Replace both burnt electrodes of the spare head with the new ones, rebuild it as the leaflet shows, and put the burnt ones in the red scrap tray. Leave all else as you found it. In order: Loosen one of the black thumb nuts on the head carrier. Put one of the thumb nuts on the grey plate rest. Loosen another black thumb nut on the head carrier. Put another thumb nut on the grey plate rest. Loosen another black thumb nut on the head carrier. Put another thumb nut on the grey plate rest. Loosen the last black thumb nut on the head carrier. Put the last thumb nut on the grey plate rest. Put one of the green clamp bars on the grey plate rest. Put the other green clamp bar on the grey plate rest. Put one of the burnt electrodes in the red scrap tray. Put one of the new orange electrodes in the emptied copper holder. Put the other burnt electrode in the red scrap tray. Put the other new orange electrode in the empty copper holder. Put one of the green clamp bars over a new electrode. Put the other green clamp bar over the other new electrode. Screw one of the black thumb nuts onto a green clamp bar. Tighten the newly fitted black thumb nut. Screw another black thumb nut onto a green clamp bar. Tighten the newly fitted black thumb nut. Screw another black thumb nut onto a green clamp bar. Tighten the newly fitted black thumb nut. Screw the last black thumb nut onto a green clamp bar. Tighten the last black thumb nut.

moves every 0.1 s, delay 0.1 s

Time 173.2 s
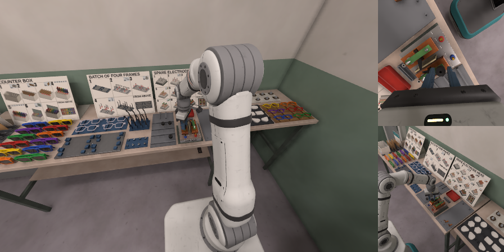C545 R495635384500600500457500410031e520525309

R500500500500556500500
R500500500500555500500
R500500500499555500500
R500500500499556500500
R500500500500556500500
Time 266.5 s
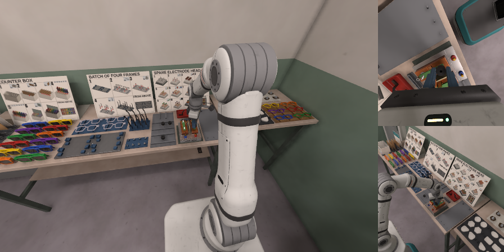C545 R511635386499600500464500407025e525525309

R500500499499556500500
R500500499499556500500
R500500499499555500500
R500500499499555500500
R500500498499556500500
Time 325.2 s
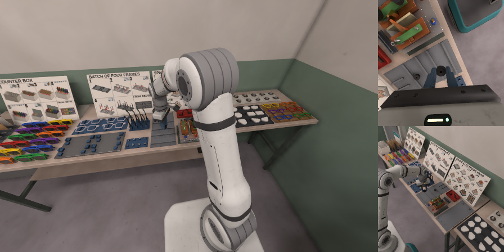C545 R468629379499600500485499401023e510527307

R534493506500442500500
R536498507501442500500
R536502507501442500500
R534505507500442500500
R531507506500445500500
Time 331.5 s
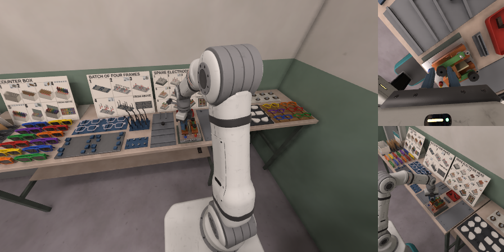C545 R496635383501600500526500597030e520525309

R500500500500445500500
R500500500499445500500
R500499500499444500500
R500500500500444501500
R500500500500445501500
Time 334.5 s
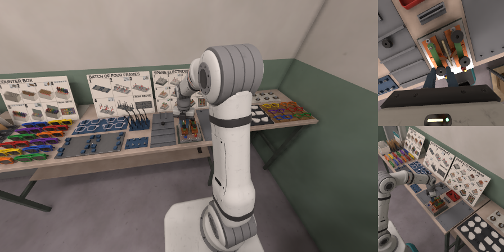C545 R495635383500600499599500483025e520525309

R500500500500555500500
R500500500500556500500
R500500500499556500500
R500500500499556500500
R500500499500556499500
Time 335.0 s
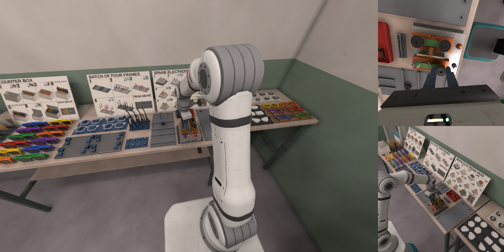C545 R495635384499600500527500404025e520525309

R500500499500555499500
R500500500499555500500
R500500500499556500500
R500500500500556500500
R500500500500556500500
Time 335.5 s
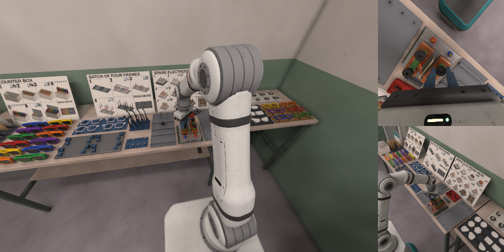C545 R496635384500600500431500427024e520526309

R500500500500556500500
R500500500500555500500
R500500500500555500500
R500500500500556500500
R500500499500556500500
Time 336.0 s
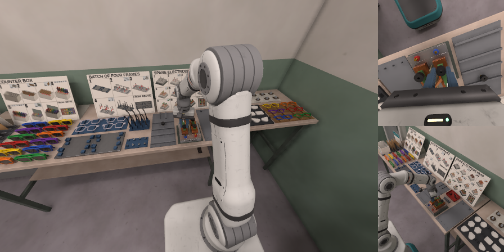C545 R496635384500600500402500521024e520526309

R500500499500555500500
R500500499500555500500
R500500500500556500500
R501500500499556500500
R501500500499556500500
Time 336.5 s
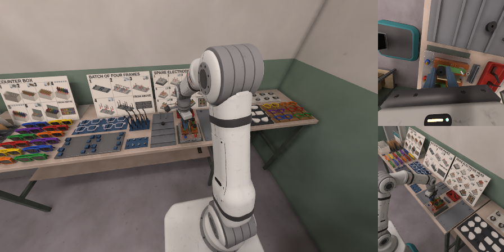C545 R496635383500600500468500595024e520525309

R501500499500556499500
R501500499500555499500
R501500499499555499500
R501500499499552500515
R501500499500533500507
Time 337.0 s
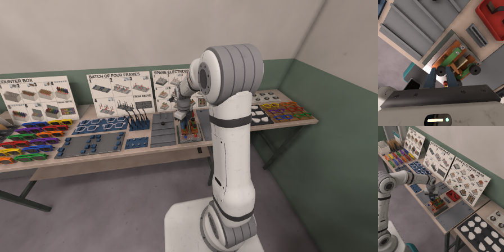C545 R496635383500600500556500583024e520525309

R501500499500512500500
hold
hold
hold
R500500500500477500500
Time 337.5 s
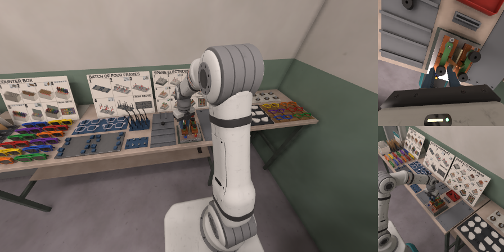C545 R496635383500600500584500555031e520525309

R499500500500454500500
R500499500500445500500
R500499500500445500500
R500500500500445500500
R500500500500445500500
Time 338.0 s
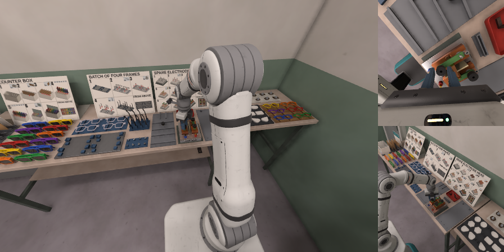C545 R496635383500600500525500597031e520525309

R500500500500444500500
R500500500500444500500
R500500500500444500500
R500499500500445500500
R500499499500445500500
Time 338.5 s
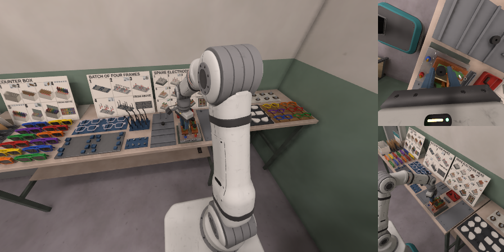C545 R496635384500600500430500571031e520526309

R500500499500444500500
R500500500500444500500
R500500500500445500500
R500500500500445500500
R500500500500444500500
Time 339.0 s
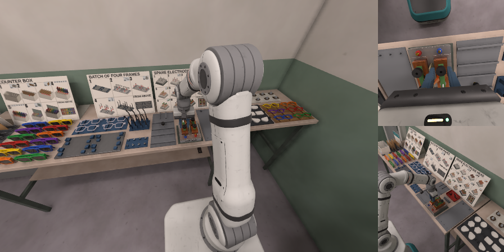C545 R496635384500600501403500477031e520525309

R500499500500444500500
R500499500500445500500
R500500500500445500500
R500500500500444500500
R500500500500444500500
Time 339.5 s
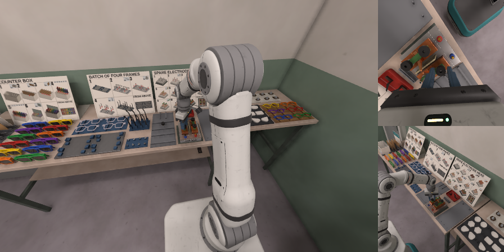C545 R495635384499600500469500405031e520525309

R500499500500445500500
R500500500500445500500
R500500500500444500500
R500500500500444500500
R500499500500445500500
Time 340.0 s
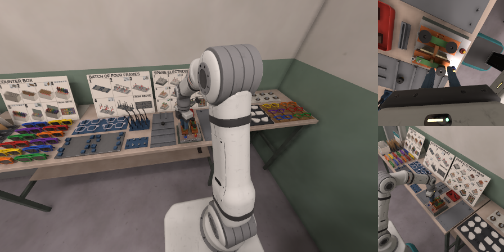C545 R495635383500600499566500425031e520526309

R500500500500445501500
R500500500500448501489
R501500500500467500500
R500500500500488500500
hold
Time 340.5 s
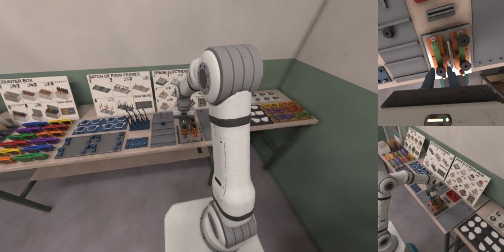C545 R495635383500600499600500504026e520526309

R500500500500504500500
R500500500500523500500
R500500500500543500500
R500500500500553500500
R500500500500556500500
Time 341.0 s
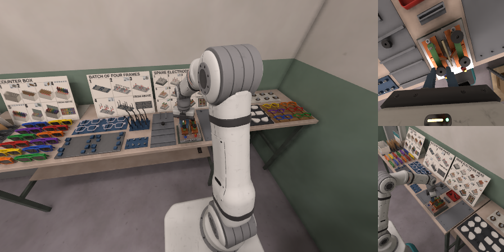C545 R495635383500600499596500473025e520526309

R500500500500556499500
R500500500500555499500
R500500500500555500500
R500500500500556500500
R500500500500556500500
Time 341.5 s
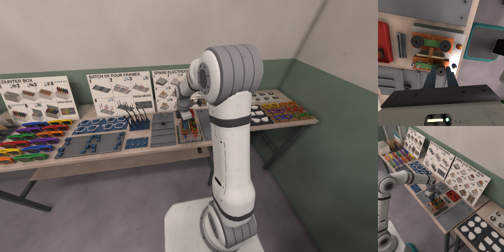C545 R495635384499600500527500404025e520526309

R500500500500556500500
R500500500500556500500
R500500500500555500500
R500500500500555500500
R500500500500556500500
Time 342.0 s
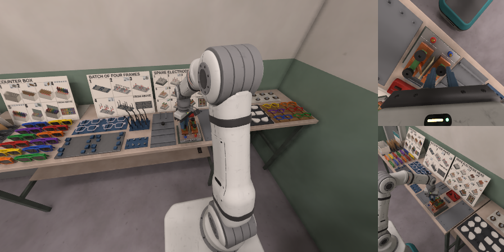C545 R496635384500600500432500427025e520525309

R500500500500556500500
R500500500500556500500
R500500500499556500500
R500500500499555500500
R500500500500555500500
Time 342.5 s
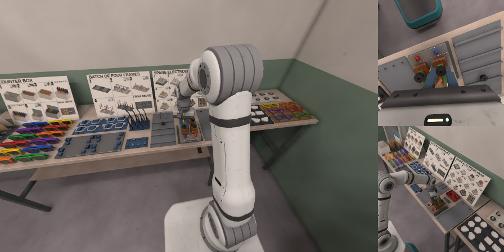C545 R496635384500600500401500511025e520526309

R500500500501556500500
R500500500500556500500
R500500500500555500500
R500500500500555500500
R500500500500556499500
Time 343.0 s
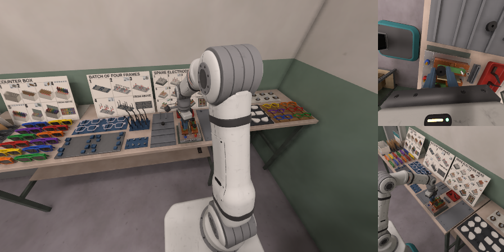C545 R496635383500600500458500591025e520526309

R500500500500556500500
R500500499500556500500
R500500499500556500500
R500500499499552500515
R500500499499532500506
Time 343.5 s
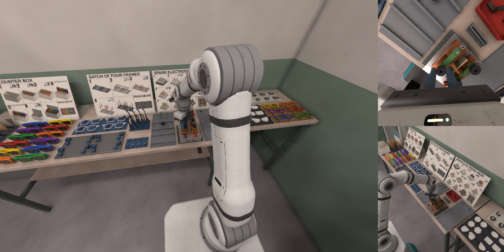C545 R496635383500600500565500576024e520525309

R500500499500512500500
hold
hold
hold
hold
hold
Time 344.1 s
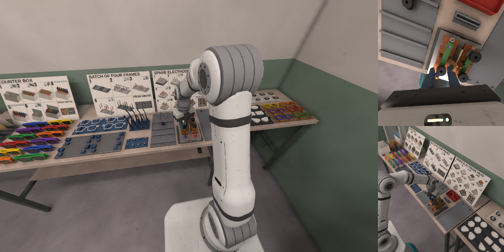C545 R496635383500600499584500555030e520525309

R500500500500477500500
R500500500500454500500
R500500500500445500500
R500499500500445500500
R500499500500445500500
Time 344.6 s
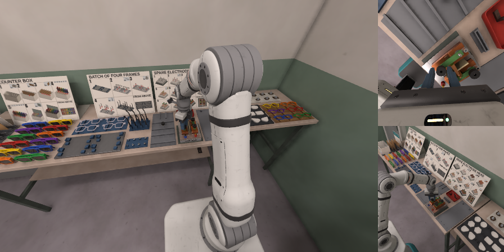C545 R496635383500600499535500594030e520526309

R500499500500444500500
R500500500500444500500
R500500500500445501500
R500500500500445501500
R500500500500444500500
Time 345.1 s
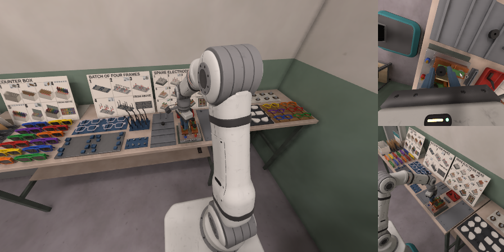C545 R496635383500600500438500579030e520526309

R500500500500444500500
R500500500500444500500
R501499500500445500500
R500499500500445500500
R500499500500444500500
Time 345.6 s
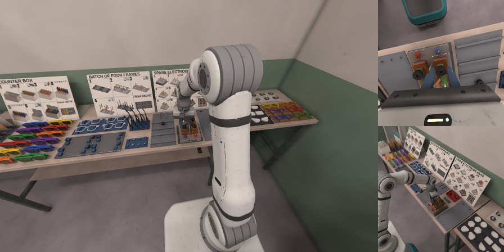C545 R496635384500600500401500488030e520526309

R500500500500444500500
R500500500500445500500
R500500500500445500500
R500500500500444500500
R500500499500444501500
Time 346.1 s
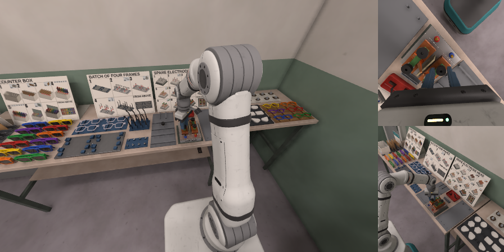C545 R495635384500600500459500409030e520526309

R500500499500445501500
R500499500500445500500
R500499500501444500500
R500500500501444500500
R501500500500445500500
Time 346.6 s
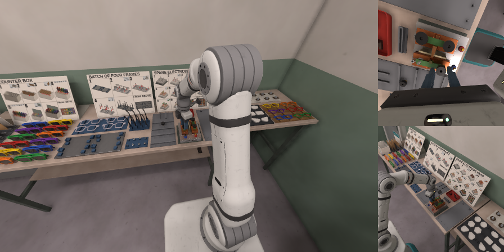C545 R495635383499600500558500418030e520525309

R500500500500445500500
R500500500500444500500
R500500500500448500490
R500500500500467500500
hold
